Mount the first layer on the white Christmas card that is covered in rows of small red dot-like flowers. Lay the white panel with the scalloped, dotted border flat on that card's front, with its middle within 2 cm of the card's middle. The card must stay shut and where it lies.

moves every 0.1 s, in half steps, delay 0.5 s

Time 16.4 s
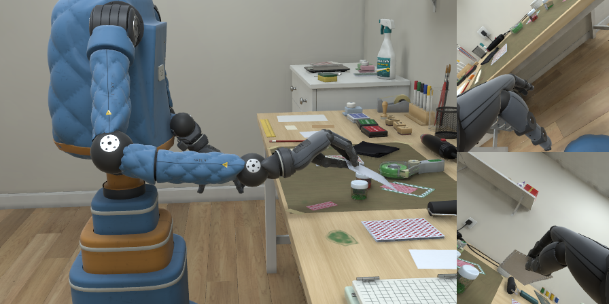C515 R560589537587548514547412507000t516537625i524551625m506550626r487548621e432576529 L484636633500600500400500499096t517513622i529394623m506393625r482393621e435595708

R505502491499502503500
hold
R497496504498502501500
hold
hold
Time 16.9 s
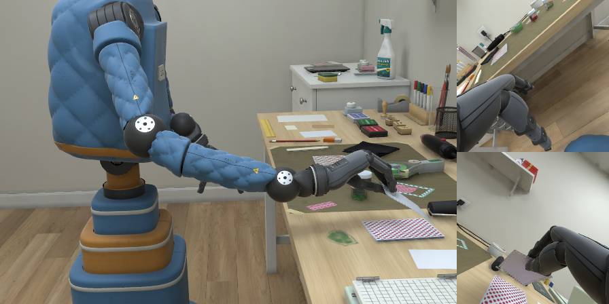C515 R574598516582556509556417506000t516537625i524551625m506550626r487548621e451568525 L485636633500600500400500499096t517513622i529394623m506393625r482393621e435595708

hold
hold
R497494504
hold
hold
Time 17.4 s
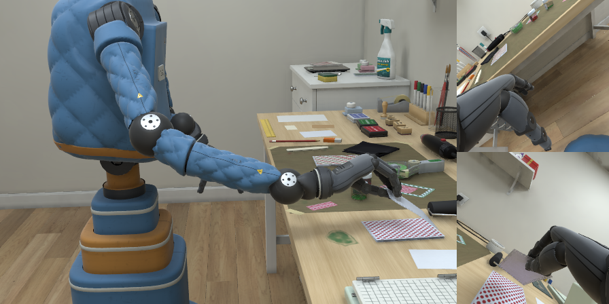C515 R575599515582557508557418506000t516537625i524551625m506550626r487548621e452567526 L484636633500600500400500499096t517513622i529394623m506393625r482393621e435595708

hold
R497510504
R497524504
R493524503500500504500t501507498i500497499m500499498r500502500
R487518502499500512500t501506498i500500499m500501498r500503500
R484518499497500517500t500499499i501507500m500508499r499507499
R485524501498500519500t500504499i500505501m500502499r500504500
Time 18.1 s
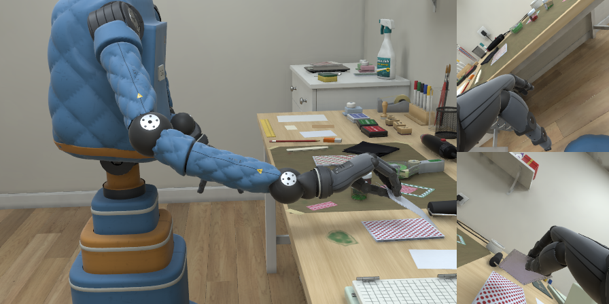C515 R575599515582557508557418506000t516537625i524551625m506550626r487548621e452567525 L484636633500600500400500499096t517513622i529394623m506393625r482393621e435595708

R489528501497500521500t500498499i501509499m500507500r499508500
R492530502498498523500t500500499i500503499m500502500r500504500
R496520502498500523500t500493500i501506499m500507500r499508500
R498510501497500521500t500489500i501510500m500510500r499510500
R499502503t500489500i501510500m500511500r499510500
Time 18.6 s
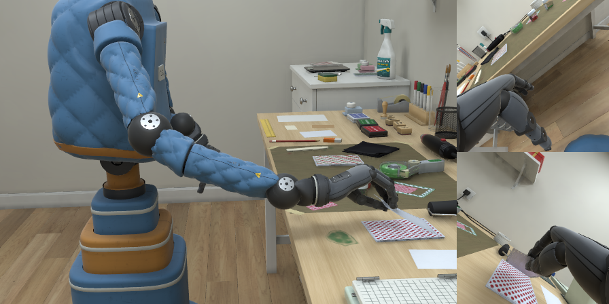C515 R572606515576565507565424507000t517537624i524553625m506554625r487552621e452567525 L484636633500600500400500499096t517513622i529394623m506393625r482393621e435595708

R498498501500500504500m500507500r499507500
hold
hold
hold
R495494504497500512500t500497500i500502500m500503500r500503500
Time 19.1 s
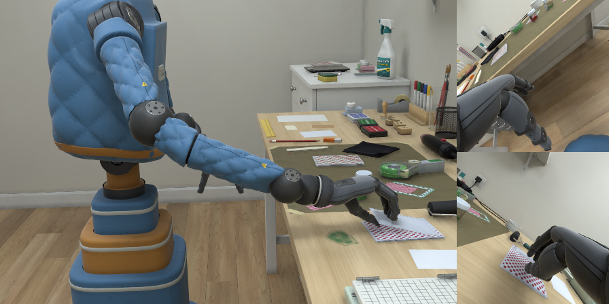C515 R571613515561579506578438508017t517530624i525564625m506564624r486564621e454561521 L484636633500600500400500499096t517513622i529394623m506393625r482393621e435595708

R493492503496500524500
R491492500497500526500t500493500i501506500m500507500r499507500
R492496502499500525500
R494496501498500523500
R491498500497500521500t500495500i501505500m500505500r500505500
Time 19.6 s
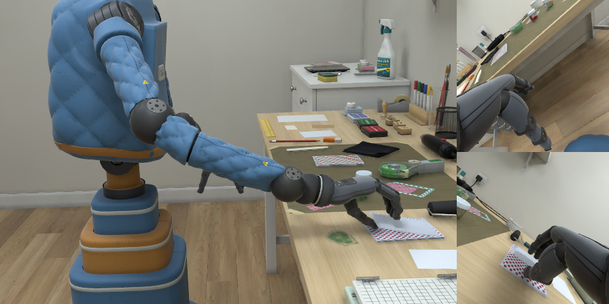C515 R571614515560580506580440508027t516525623i525569625m506568624r485569621e454559520 L484636633500600500400500499096t517513622i529394623m506393625r482393621e435595708

R487498500496500520500t500498500i500502500m500501500r500501500
R471484496498500514500t500495500i501505500m500505500r500505500
R456466497t500498500i500502500m500501500r500501500
R452450497t500494500i501506500m500505500r500505500
R459438498500498500500m500504500
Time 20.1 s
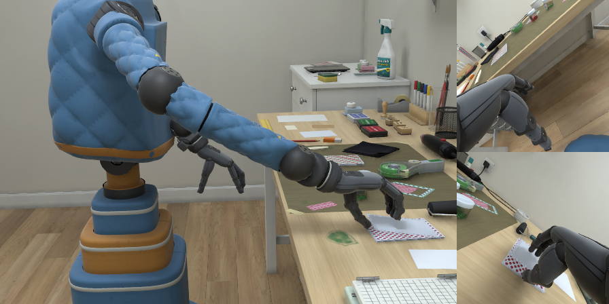C515 R569614515540592504591460509040t516518623i526575625m506576625r485576621e461543514 L484636633500600500400500499096t517513622i529394623m506393625r482393621e435595708

R466436499t501495500i500504500m500505500r500505500
R473442500i500503500
R478448500
R482456500t500499500r500501500
R489474501
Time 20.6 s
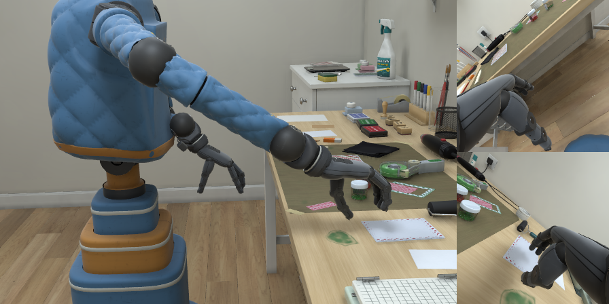C515 R560606514533594503594467509052t516513623i527581625m506581625r484581621e458529508 L484636633500600500400500499096t517513622i529394623m506393625r482393621e435595708

hold
hold
hold
hold
hold
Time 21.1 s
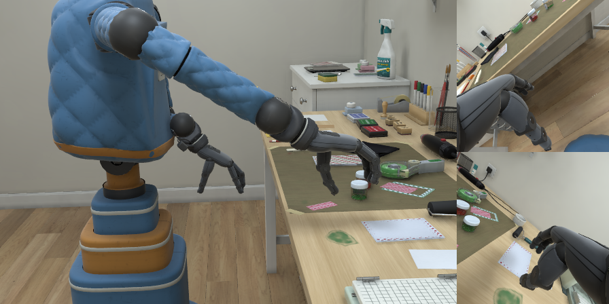C515 R554593514533594503594467509059t517509623i527585625m506585625r484585621e451515504 L484636633500600500400500499096t517513622i529394623m506393625r482393621e435595708

hold
hold
hold
hold
hold
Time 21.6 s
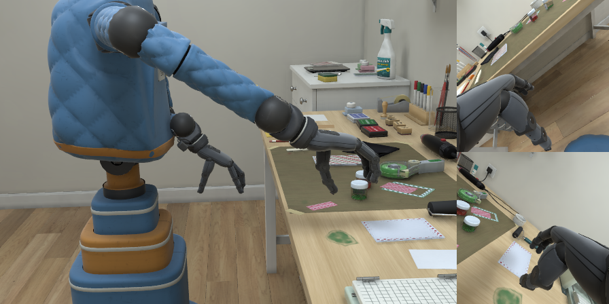C515 R554593513532595503594467510060t517509623i527585625m506585625r484585621e451514504 L484636633500600500400500499096t517513622i529394623m506393625r482393621e435595708

hold
hold
hold
hold
hold
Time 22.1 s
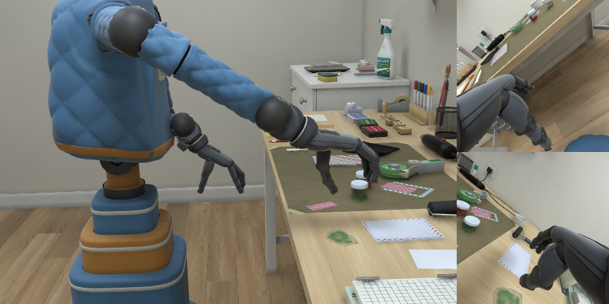C515 R554593513532595503594467510060t517509623i527585625m506585625r484585621e451514504 L484636633500600500400500499096t517513622i529394623m506393625r482393621e435595708

done
